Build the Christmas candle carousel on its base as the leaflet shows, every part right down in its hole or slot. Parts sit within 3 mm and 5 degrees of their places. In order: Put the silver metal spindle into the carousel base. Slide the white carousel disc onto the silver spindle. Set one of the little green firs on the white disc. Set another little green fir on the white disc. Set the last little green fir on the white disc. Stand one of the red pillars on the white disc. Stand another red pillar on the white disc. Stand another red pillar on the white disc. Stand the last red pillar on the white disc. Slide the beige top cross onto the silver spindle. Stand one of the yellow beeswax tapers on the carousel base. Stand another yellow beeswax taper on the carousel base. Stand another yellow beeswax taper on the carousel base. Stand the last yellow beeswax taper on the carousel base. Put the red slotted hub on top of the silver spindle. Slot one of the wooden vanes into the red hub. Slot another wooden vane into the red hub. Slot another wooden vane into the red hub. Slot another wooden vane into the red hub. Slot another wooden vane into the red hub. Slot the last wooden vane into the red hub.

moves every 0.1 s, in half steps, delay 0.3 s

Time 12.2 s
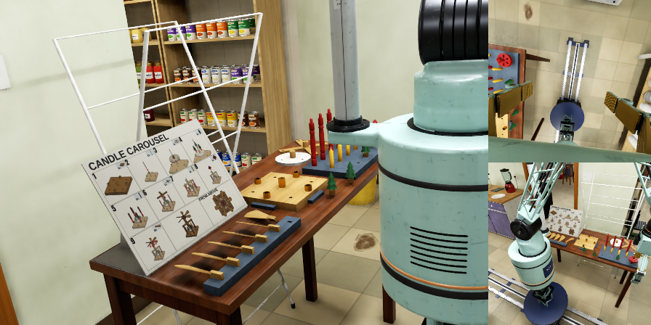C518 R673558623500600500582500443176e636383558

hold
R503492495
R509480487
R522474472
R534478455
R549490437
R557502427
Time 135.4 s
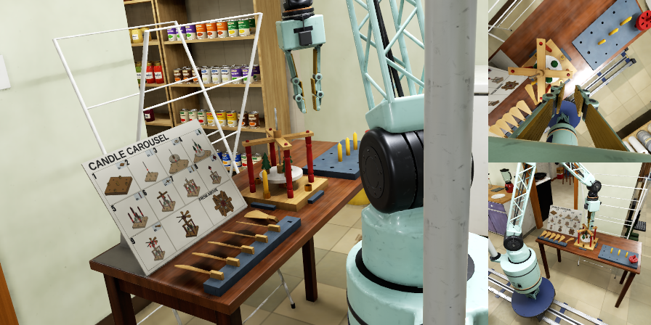C518 R540573606506600496598495517028e547422512

R563538584493468496500
R561542584493470496500
R555548585493472496500
R553552586493472498500
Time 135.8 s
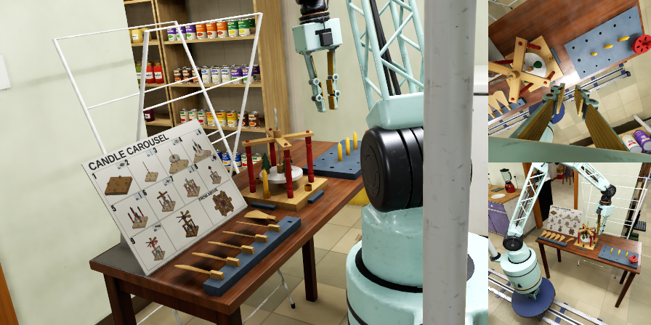C518 R555579623508599489592497540028e552433531

R543560584495474497500
R536566580497478497500
R520574567499484496500
R506578552501492498500
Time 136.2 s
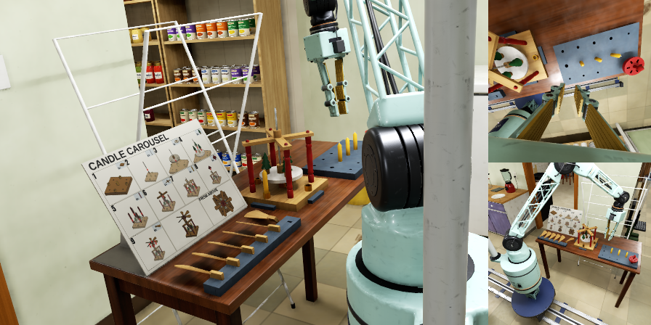C518 R566590641511598484582501558028e556449551

R490584535
R482588521
R485580506
R493570498
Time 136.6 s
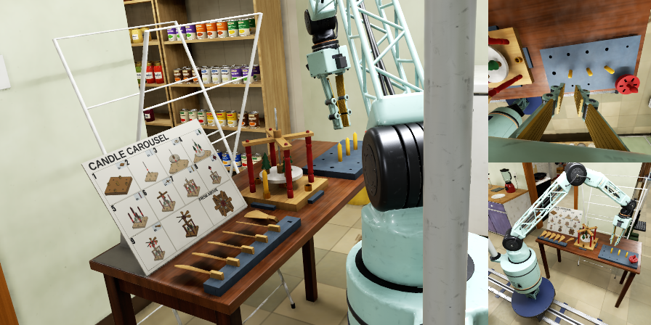C518 R568606652512598482577502563028e556463566

R502554491
R502542493
R503520497
hold
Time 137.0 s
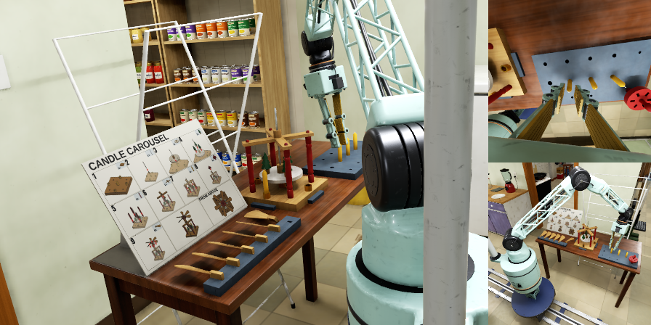C518 R566619652513598483577501563028e555469570

hold
R500500500
hold
hold
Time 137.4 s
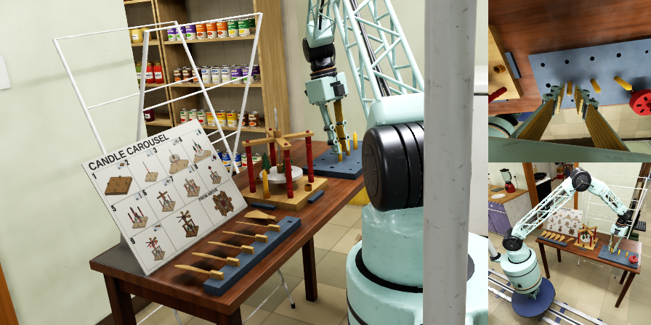C518 R566623652513598484577500564028e555470571

hold
hold
R500500500500498500472
hold
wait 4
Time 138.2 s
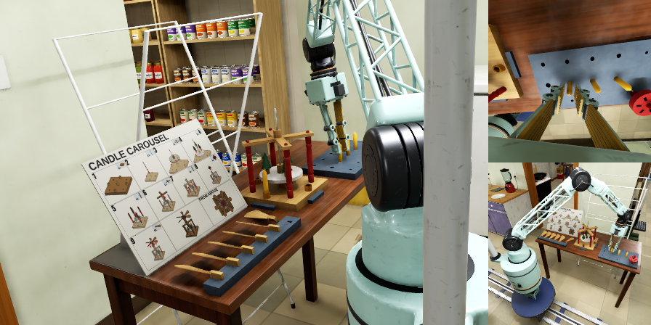C518 R566623652513598484577500564028e555470571

hold
hold
hold
hold
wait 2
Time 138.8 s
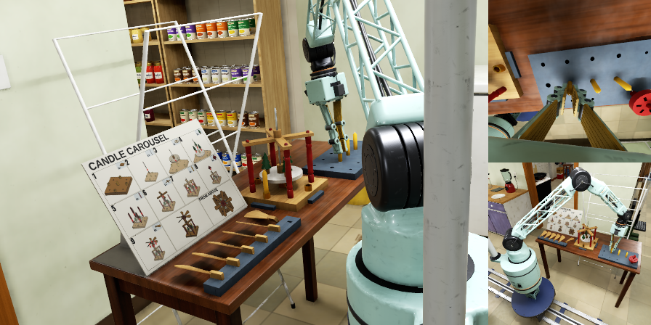C518 R566623652513598484577500564013e555470571

R500482498
R498464499
R496446499
R492440502
R473434500
R451434499
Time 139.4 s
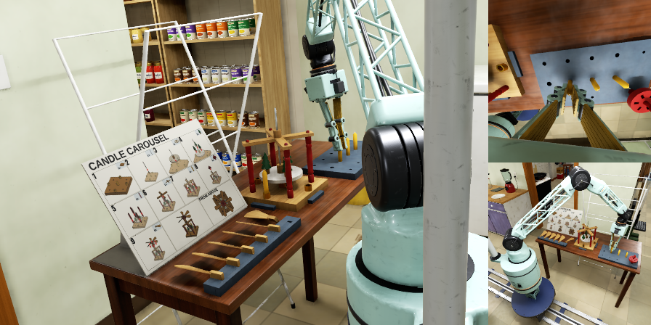C518 R566618651513598485577500564012e555466568

R425440497
R409444497
R399456499
R395464500
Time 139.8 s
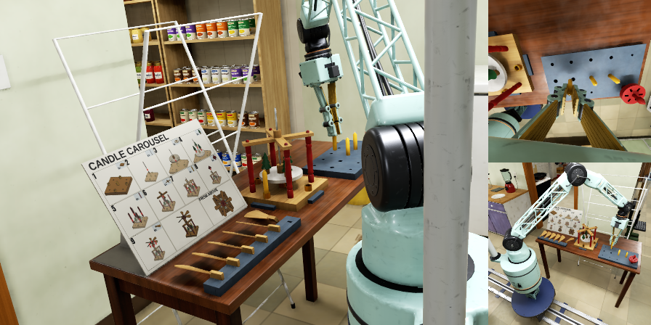C518 R560606651513598485577500564012e552461564

R393472499498496500500
R392478497499490502500
R389486492499488502500
R390490487499488502500
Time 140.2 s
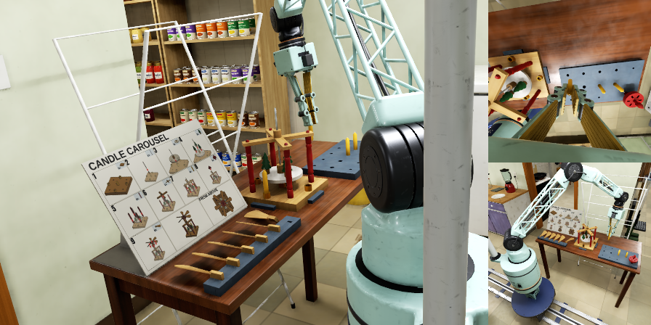C518 R537594651514598485576499565012e537458560

R390496479499486502500
R396500467500486502500
R402506451500486502500
R413510438499486502500
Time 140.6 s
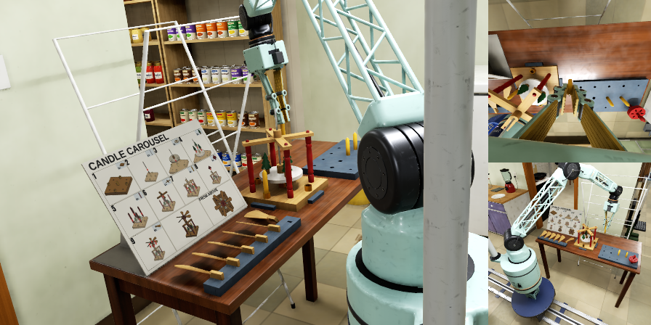C518 R516591650516598485571499570012e528459558

R432518430499488502500
R451528425499490502500
R476534427499492502500
R499540434497494503500
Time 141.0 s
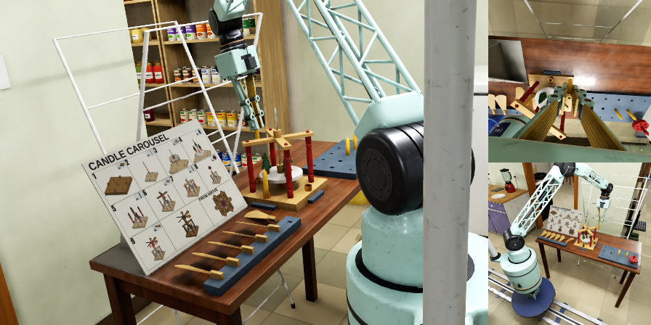C518 R493593638518598487562499579012e513455550

R519550444497496503500
R531554458
R527548475
R514536488
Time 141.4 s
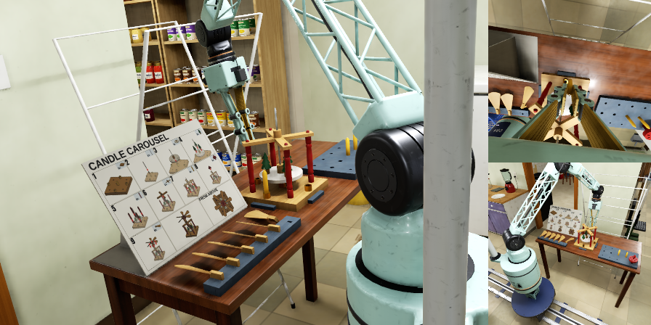C518 R489601623518598488557499582012e511450544

R505518497
R502506500
hold
hold
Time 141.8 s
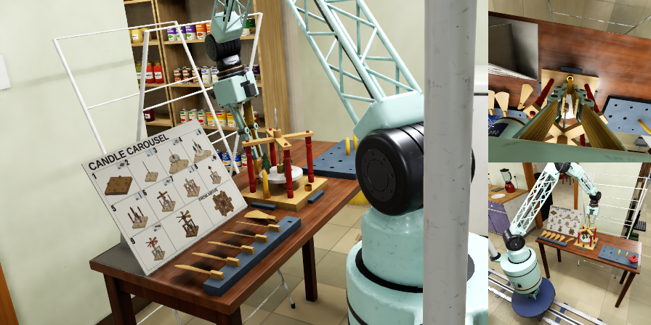C518 R493611618518598487557500582012e513452546

hold
R498502500
R496504501
R496508501
R500510500
R500512500
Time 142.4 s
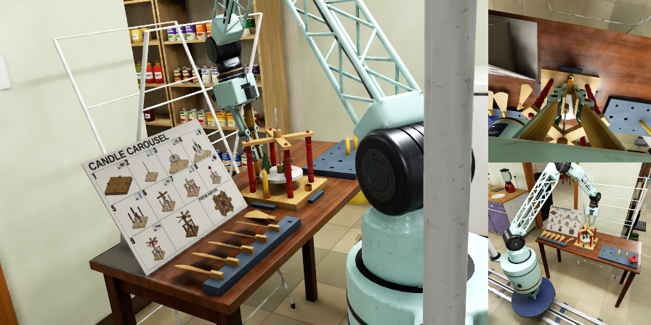C518 R493611618518598488557500582012e512452546

R500510500
R500512500
R500512500
R500512500
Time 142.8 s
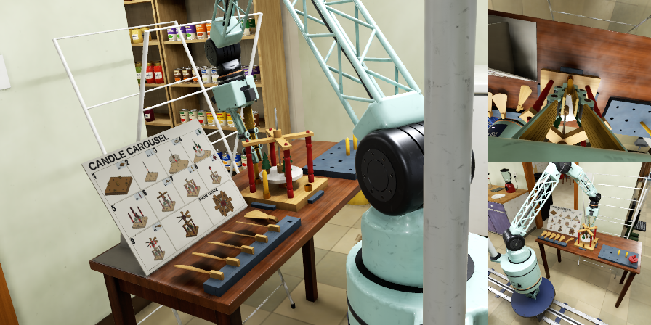C518 R493613618518598488557500582012e512453547

R500510500
R500510500
R500508500
R500504500
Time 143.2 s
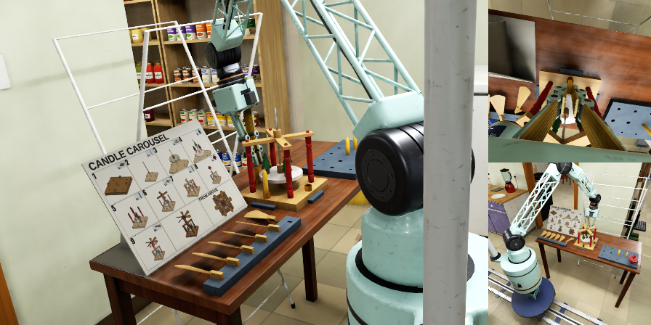C518 R493616618518598487557500582012e511454548

hold
hold
R500500500500500500515
hold
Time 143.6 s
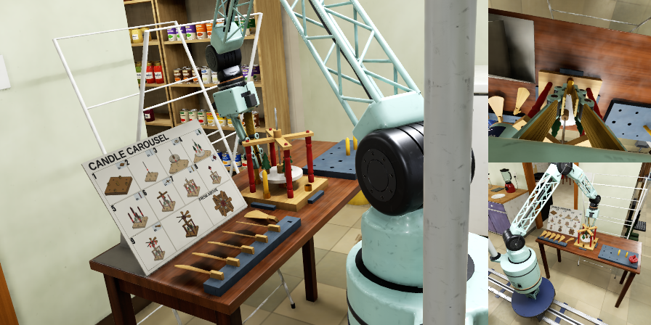C518 R493617618518598488557500582012e511455549

hold
hold
hold
hold
hold
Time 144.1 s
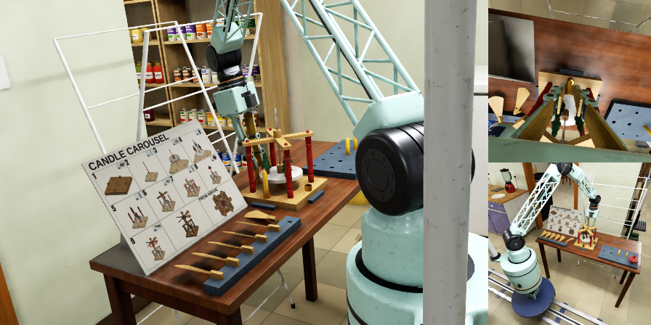C518 R493617618518598488557500582028e511455549

hold
hold
R497482503
R491462506
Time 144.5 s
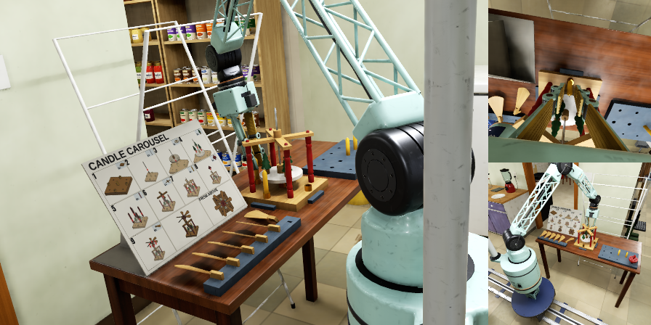C518 R493617618518598488557500582028e511455549

R485440516
R482432527
R482432543500500500500
R487438559500500502500
